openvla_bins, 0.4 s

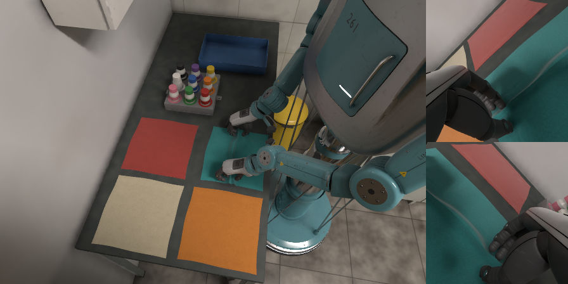R 99 -33 1054, 1 53 84, -99 -11 8, 21, tips 15 27 124, 21 64 124, 4 62 124. L 69 124 952, 1 54 84, 99 11 -8, 24, tips 15 -32 126, 21 -66 126, 4 -77 126. Base. Camera 885, 0 -54 -84

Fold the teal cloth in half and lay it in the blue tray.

128 127 128 127 128 128 25 128 129 127 128 127 128 128 126 128 128 128 128 128 128 128 11 129 121 125 128 134 126 128 131 127 128 128 128
